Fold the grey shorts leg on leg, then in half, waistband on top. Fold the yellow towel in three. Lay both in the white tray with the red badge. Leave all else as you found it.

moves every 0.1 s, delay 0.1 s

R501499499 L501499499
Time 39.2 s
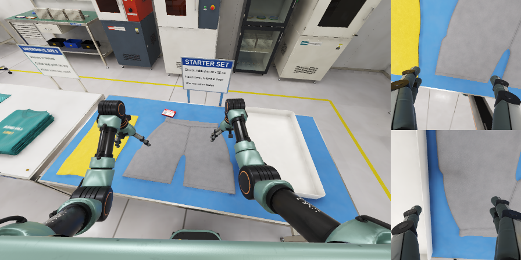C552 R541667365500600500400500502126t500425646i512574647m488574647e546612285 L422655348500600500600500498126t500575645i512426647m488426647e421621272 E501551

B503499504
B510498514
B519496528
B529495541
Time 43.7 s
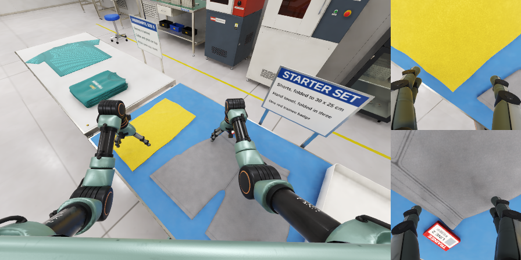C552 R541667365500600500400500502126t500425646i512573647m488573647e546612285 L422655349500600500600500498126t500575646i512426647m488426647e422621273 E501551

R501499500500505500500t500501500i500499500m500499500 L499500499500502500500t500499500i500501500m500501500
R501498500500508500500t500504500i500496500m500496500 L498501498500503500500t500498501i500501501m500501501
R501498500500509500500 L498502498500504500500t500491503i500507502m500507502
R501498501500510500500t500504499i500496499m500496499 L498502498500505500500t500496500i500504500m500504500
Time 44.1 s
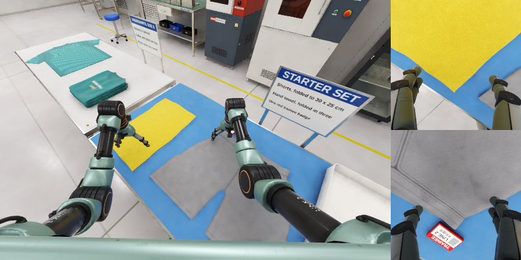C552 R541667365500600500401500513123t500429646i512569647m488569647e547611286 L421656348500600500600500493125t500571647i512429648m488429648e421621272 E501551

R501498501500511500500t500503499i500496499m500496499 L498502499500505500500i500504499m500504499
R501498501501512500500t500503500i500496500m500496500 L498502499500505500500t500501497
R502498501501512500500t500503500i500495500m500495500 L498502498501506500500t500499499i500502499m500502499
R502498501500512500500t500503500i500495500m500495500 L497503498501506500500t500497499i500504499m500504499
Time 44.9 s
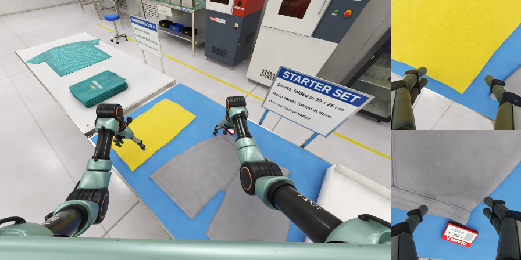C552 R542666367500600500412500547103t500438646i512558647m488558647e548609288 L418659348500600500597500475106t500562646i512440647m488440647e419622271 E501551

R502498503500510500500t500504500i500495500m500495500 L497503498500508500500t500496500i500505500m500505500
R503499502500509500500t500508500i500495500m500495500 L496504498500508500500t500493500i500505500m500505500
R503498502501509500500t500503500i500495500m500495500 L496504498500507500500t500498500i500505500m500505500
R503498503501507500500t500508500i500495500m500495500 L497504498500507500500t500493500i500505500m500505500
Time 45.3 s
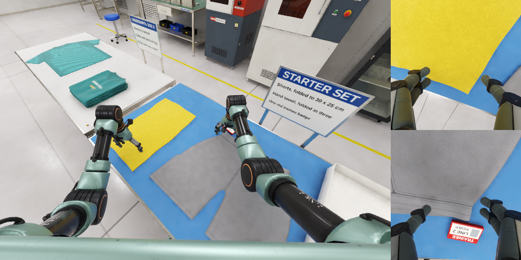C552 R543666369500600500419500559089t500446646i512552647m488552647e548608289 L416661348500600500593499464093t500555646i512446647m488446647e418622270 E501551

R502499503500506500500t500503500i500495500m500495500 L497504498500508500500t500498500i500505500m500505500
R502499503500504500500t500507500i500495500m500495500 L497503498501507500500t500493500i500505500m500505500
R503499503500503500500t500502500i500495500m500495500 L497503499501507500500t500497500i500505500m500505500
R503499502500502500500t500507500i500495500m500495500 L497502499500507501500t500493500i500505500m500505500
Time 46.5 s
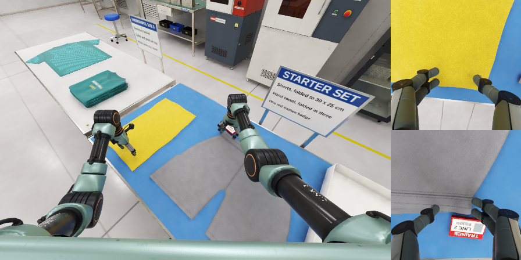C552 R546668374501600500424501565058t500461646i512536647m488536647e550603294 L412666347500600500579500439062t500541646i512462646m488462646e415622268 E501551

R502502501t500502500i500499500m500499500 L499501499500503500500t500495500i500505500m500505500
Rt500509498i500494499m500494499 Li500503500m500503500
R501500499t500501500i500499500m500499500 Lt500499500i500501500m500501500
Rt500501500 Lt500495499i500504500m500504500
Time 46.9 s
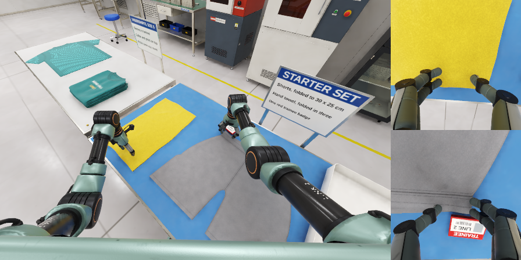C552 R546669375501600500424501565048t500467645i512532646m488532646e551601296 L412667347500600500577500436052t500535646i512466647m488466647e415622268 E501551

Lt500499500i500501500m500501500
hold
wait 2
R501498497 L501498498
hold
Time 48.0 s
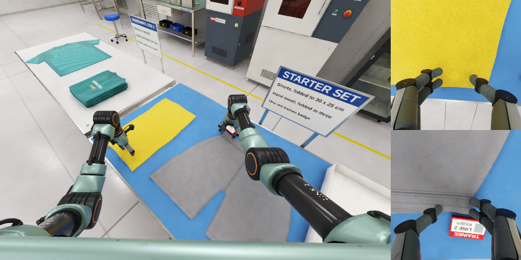C552 R546669374500600500424500565049t500466645i512533646m488533646e551602295 L412667347500600500577500436050t500534646i512467647m488467647e415622268 E501551

R501504499501500501500
R500503499
R500503498500500501500
R500503499
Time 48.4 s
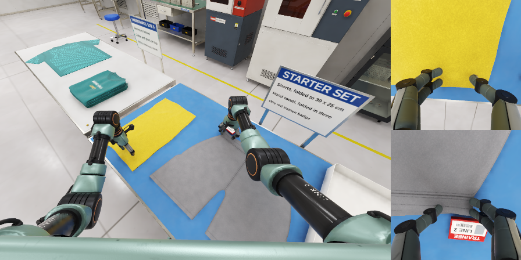C552 R546672374499600501425499566049t500466645i512533646m488533646e552602295 L412667347500600500577500436050t500534646i512467647m488467647e415622268 E501551

R501503499501500501500
R500503499
R500503498
R500502499
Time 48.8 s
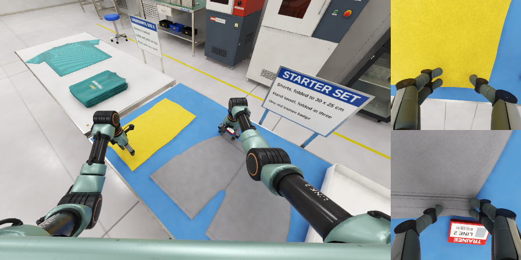C552 R546674375498600501425498566049t500466645i512533646m488533646e552602295 L412667347500600500577500436050t500534646i512467647m488467647e415622268 E501551

R501503498
R501503498
R501503498
R500502498
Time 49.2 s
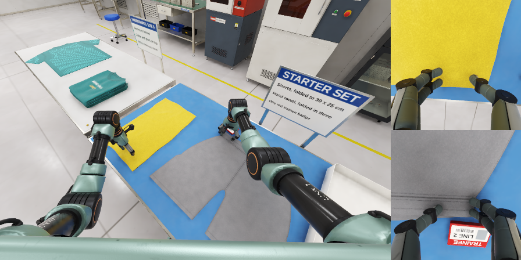C552 R546675375498600502425498566049t500466645i512533646m488533646e552601295 L412667347500600500577500436050t500534646i512467647m488467647e415622268 E501551

R501499498
hold
hold
hold
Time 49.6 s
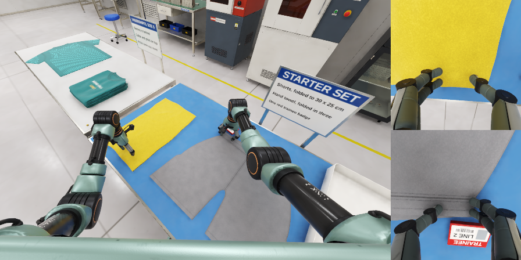C552 R546675375498600501425498566049t500466645i512533646m488533646e552601295 L412667347500600500577500436050t500534646i512467647m488467647e415622268 E501551

R500499498
hold
Rt500499501
R501500499
R500501498
R501502498t500499500
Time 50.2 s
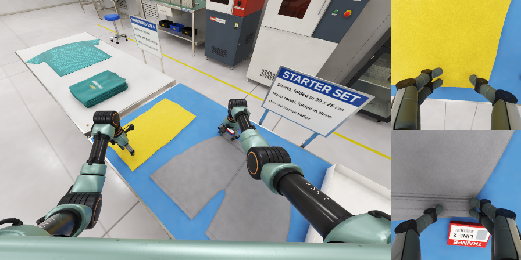C552 R546675375498600501425498566049t500466646i512533646m488533646e552601296 L412667347500600500577500436050t500534646i512467647m488467647e415622268 E501551

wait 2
R501502498t500501500i500499500m500499500
Rt500506499i500496499m500496499
R502502497t500512497i500491498m500491498
R502502497t500520495i500485497m500485497
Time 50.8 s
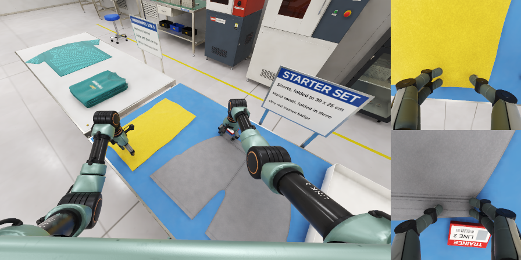C552 R546675375498600501425498566045t500469645i512531646m488531646e552601296 L412667347500600500577500436050t500534646i512467647m488467647e415622268 E501551

R502502497t500522493i500483496m500483496
R502501497t500517495i500486497m500486497
R503500497t500508498i500491499m500492499
R503500498t500500502i500497501m500498501
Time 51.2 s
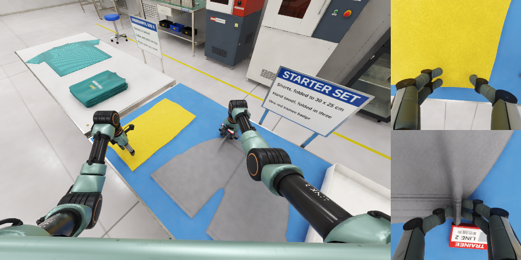C552 R547676374498600501425498566007t500490639i512515642m488514642e552603294 L412667347500600500577500436050t500534646i512467647m488467647e415622268 E501551

R502501498t500497503i500500502m500500502
R502502497t500494503i500503502m500503502
R503502496t500492504i500505503m500505503
R503503496t500491504i500507503m500507503
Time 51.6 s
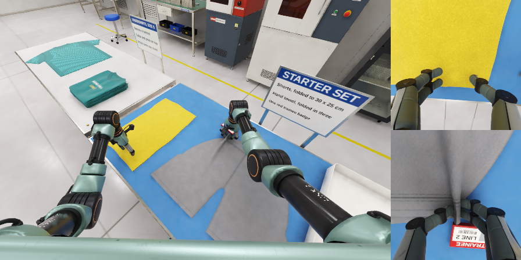C552 R548676374498600502425497566010t500487642i512514644m488514644e553604294 L412667347500600500577500436050t500534646i512467647m488467647e415622268 E501551

R503503496t500494503i500504502m500504502
R503504496t500500501i500500501m500500501
R503504496t500505499i500495499m500495499
R503504496t500512496i500490497m500490497
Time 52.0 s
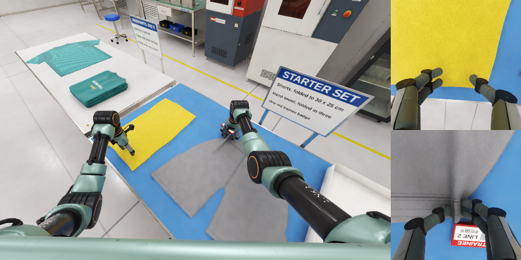C552 R548676374498600502425497566016t500484644i512517646m488517646e553604294 L412667347500600500577500436050t500534646i512467647m488467647e415622269 E501551

R503504496t500517493i500485495m500485495
R503503496t500515494i500487496
R504502496t500513494i500488496m500488496
R504503496t500513494i500488496
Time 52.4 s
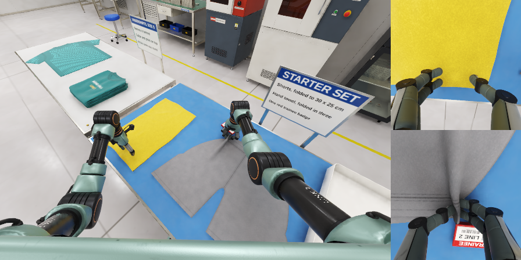C552 R549676373498600502425497566002t500492642i512511644m488511644e553605293 L412667347500600500577500436050t500534646i512467647m488467647e415622268 E501551

R503503496t500513494i500487496
R503503495m500488496
R504503495i500487495m500487495
Rt500514493
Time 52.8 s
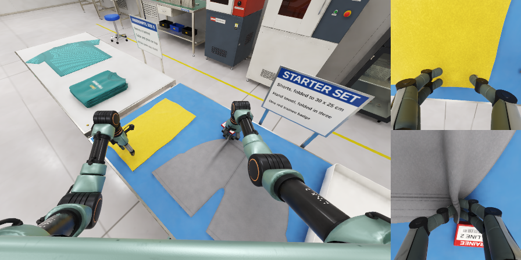C552 R550676372498600502425497566002t500492642i512511645m488510645e554606292 L412667347500600500577500436050t500534646i512467647m488467647e415622268 E501551

R503503496i500487495
hold
hold
hold
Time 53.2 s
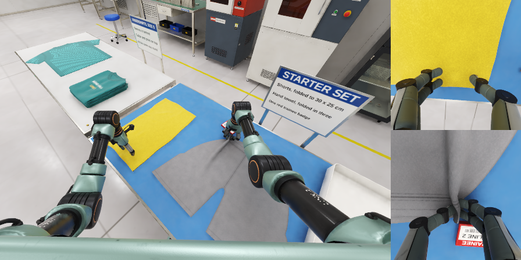C552 R550676372498600502425497566001t500492642i512511645m488510645e554607291 L412667347500600500577500436050t500534646i512467647m488467647e415622268 E501551

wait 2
R502500498501500500500
R502500497502500501500
R502499496503501501500
R502496496504501502500m500487495
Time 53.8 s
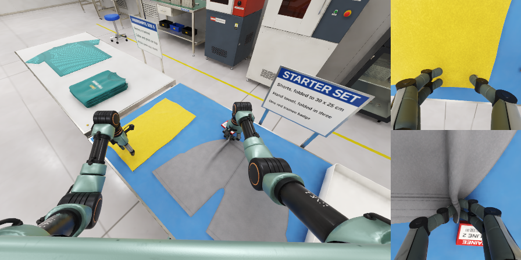C552 R550675371497600505425494566001t500492642i512511645m488510645e554609289 L412667347500600500577500436050t500534646i512467647m488467647e415622268 E501551

R502495497505500502500
R502494498506500503500
R502494497507500503500t500515493i500486494
R502495497508500504500m500487494
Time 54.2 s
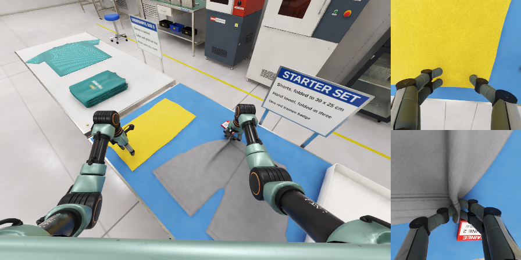C552 R551673371493599514425486565001t500492642i512510645m488510645e555615283 L412667347500600500577500436050t500534646i512467647m488467647e415622268 E501551

R502495497509500504500
R503495497510500505500
R502496497510500506500m500486494
R502497497511500506500
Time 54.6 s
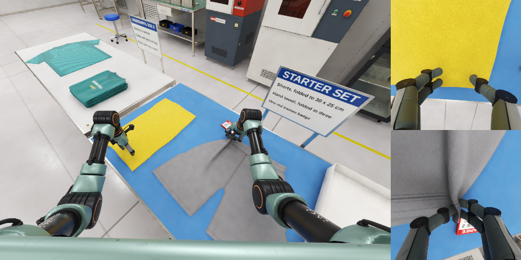C552 R551672370486595527427471562001t500492642i512511645m488510645e558621274 L412667347500600500577500436050t500534646i512467647m488467647e415622268 E501551

R503497497513500506500
R503497497513500507500
R502497497513500507500i500485494
R502498497513500507500
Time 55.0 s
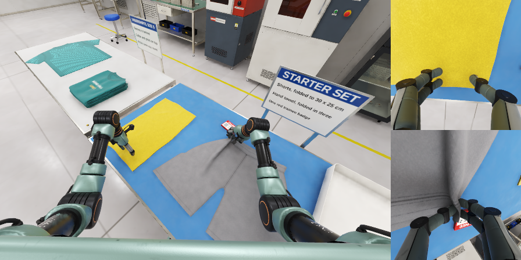C552 R552670370477586545431453555000t500493642i512511646m488510646e562626264 L412667347500600500577500436050t500534646i512467647m488467647e415622268 E501551

R502498497513500507500t500515493
R502498497513499507500
R502499497512499507500m500485493
R502500497511500507500t500515492i500484493
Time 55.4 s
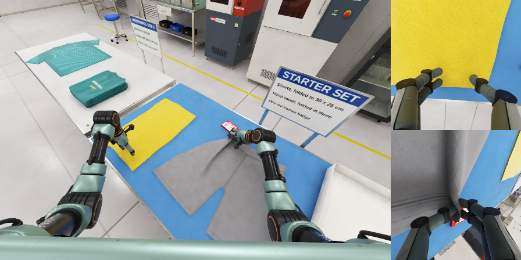C552 R552670369470576558435439546000t500493643i512511646m488510646e566629256 L412667347500600500577500436050t500534646i512467647m488467647e415622268 E501551

R502500498510500506500
R501499498508500504500
R501499499505500502500
hold
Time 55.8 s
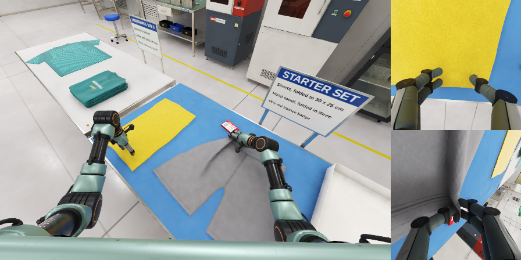C552 R553670369464565567440429537000t500493642i512511646m488510646e570630250 L412667347500600500577500436050t500534646i512467647m488467647e415622268 E501551

hold
hold
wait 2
R499499499 B499499500
R498499500 B498498500
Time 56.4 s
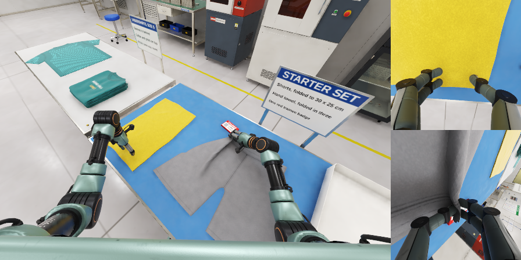C552 R553670369464564568440429536000t500493642i512511646m488510646e570630249 L412667347500600500577500436050t500534646i512467647m488467647e415622268 E501551

R497499501 B498497500
R497499503 B497496500
R496499504 B496495500
R495499504 B495495500
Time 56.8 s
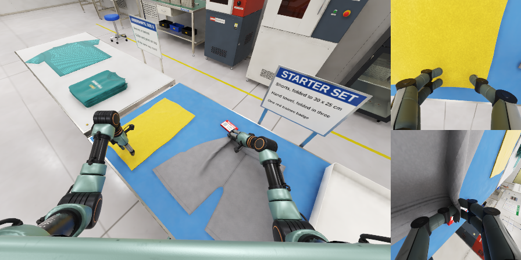C552 R551670370464564568440429536000t500493642i512511646m488510646e568630251 L412667347500600500577500436050t500534646i512467647m488467647e415622268 E501551

R494499504 B495494500
R493499505 B494493500
R493499506 B494492500
R492499506 B493491500
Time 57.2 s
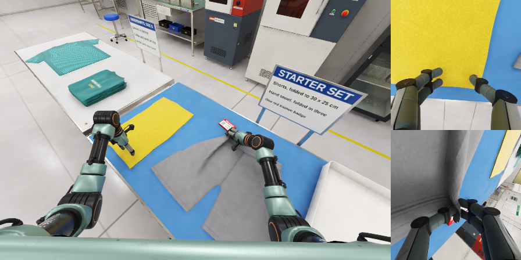C552 R548670373464564568440429536000t500493642i512511646m488510646e566630254 L412667347500600500577500436050t500534646i512467647m488467647e415622268 E501551

R491498507 B492491500
R491499507 B491490500
R490499508 B491489501
R490498508 B491489501
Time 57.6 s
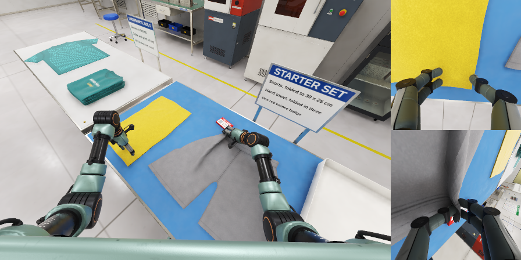C552 R544670377464564568440429536000t500493642i512511646m488510646e562629257 L412667347500600500577500436050t500534646i512467647m488467647e415622268 E501551

R490499509 B491489500
R488499510 B490488500
R488499510 B490487500
R488498509 B489487500
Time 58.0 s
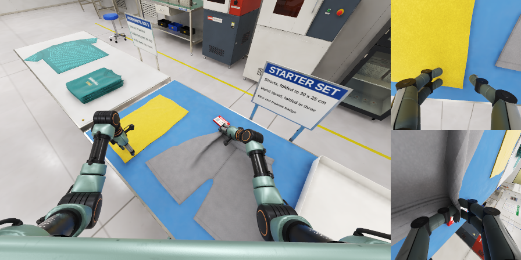C552 R539670381464564568440429536000t500493642i512511646m488510646e558627262 L412667347500600500577500436050t500534646i512467647m488467647e415622268 E501551

R488499509 B489487500
R488499510 B489487500
R488498510 B489487500
R488499511 B489487500
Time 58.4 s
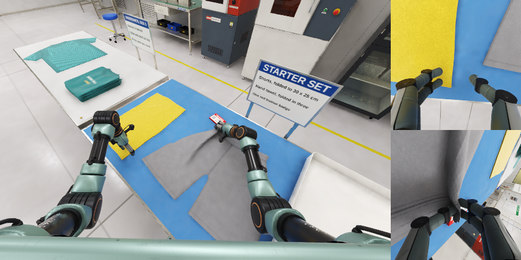C552 R533670386464564568440429536000t500493642i512511646m488510646e554625267 L412667347500600500577500436050t500534646i512467647m488467647e415622268 E501551

R488499510 B489487500
R488498509 B490487500
R488499509 B490487500
R488499510 B490487501
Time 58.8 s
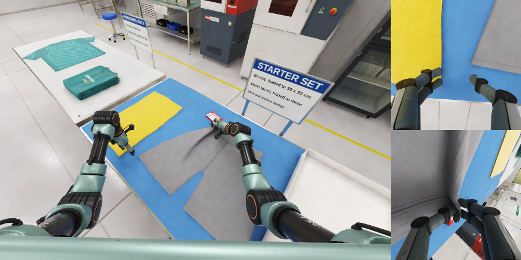C552 R528670390464564568440429536000t500493642i512511646m488510646e551623271 L412667347500600500577500436050t500534646i512467647m488467647e414622269 E501551

R489499509 B490488501
R490498508 B490489500
R490498508 B490489500
R490499507 B491489500
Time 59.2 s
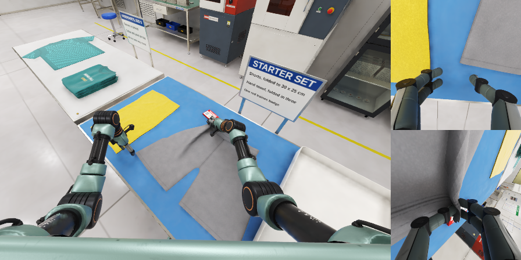C552 R523670395464564568440429536000t500493642i512511646m488510646e549619277 L412667347500600500577500436050t500534646i512467647m488467647e415622268 E501551

R490499508 B492490500
R492499507 B492491500
R492498506 B493491500
R492498506 B493491500
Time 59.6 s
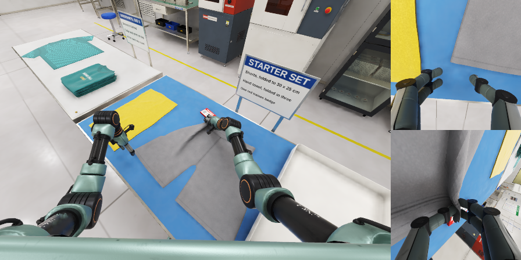C552 R519670398464564568440429536000t500493642i512511646m488510646e547615281 L412667347500600500577500436050t500534646i512467647m488467647e415622268 E501551

R494498505 B494493500
R495499504 B495494500
R495499503 B496494500
R496499503 B496495500
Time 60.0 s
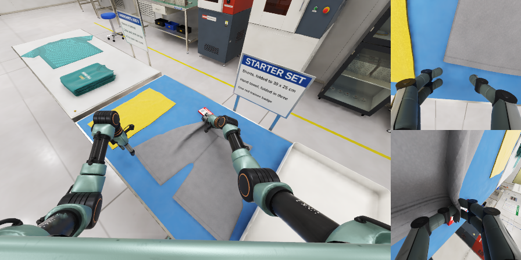C552 R516670401464564568440429536000t500493642i512511646m488510646e546612284 L412667347500600500577500436050t500534646i512467647m488467647e415622268 E501551

R497498502 B497496500
R498498501 B498497500
hold
R500499500 B499500500
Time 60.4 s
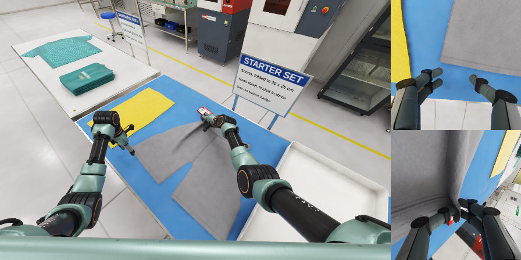C552 R515670402464564568440429536000t500493642i512511646m488510646e545611286 L412667347500600500577500436050t500534646i512467647m488467647e415622268 E501551

R500499499
hold
hold
hold
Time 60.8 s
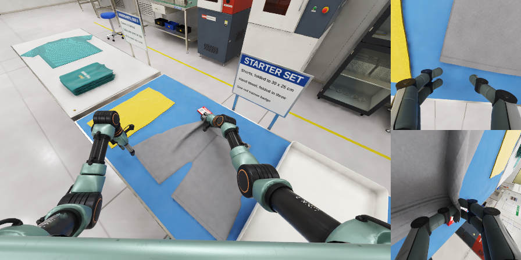C552 R515670402464564568440429536000t500493642i512511646m488510646e545611286 L412667347500600500577500436050t500534646i512467647m488467647e415622268 E501551

L505500503500504500500
L508502507500508501500
L511503510501510501500
L512504510501510501500
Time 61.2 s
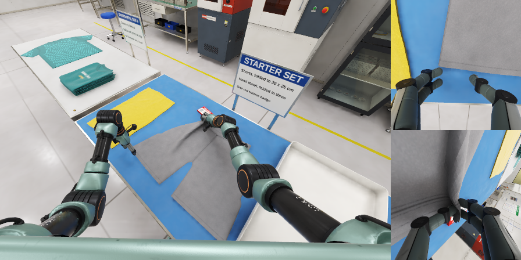C552 R515670402464564568440429536000t500493642i512511646m488510646e545611286 L414668349500600500572500431050t500534646i512467647m488467647e417622270 E501551

L511505509501508500500
L509506507501506500500
L507506505
L505507503
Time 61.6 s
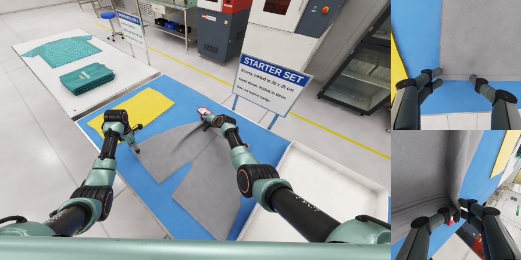C552 R515670402464564568440429536000t500493642i512511646m488510646e545611286 L419671353499600501564501423050t500534646i512467647m488467647e422621273 E501551

L503506501
L502505500
hold
hold
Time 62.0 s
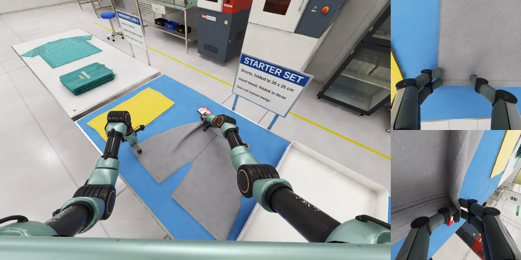C552 R515670402464564568440429536000t500493642i512511646m488510646e545611286 L419674354499600501564501423050t500534646i512467647m488467647e423621273 E501551

hold
L500500499
L500501499
L500501499
L501501499
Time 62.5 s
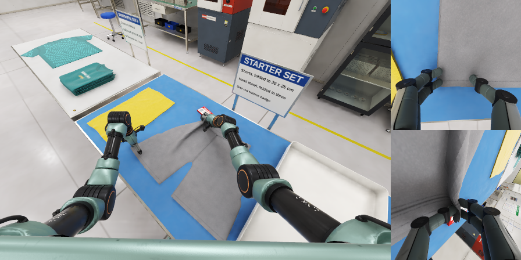C552 R515670402464564568440429536000t500493642i512511646m488510646e545611286 L419674354499600501564501423050t500534646i512467647m488467647e423621273 E501551

L501502499
L500502499
L500502499
L500501499
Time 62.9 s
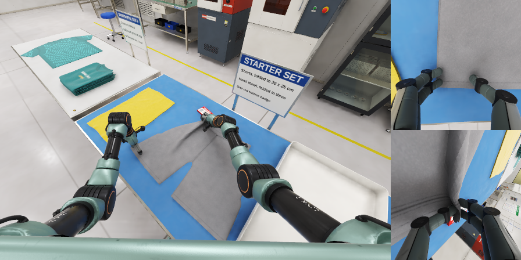C552 R515670402464564568440429536000t500493642i512511646m488510646e545611286 L419675354499600501564501423050t500534646i512467647m488467647e424621273 E501551

L500499499
hold
hold
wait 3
L501499499
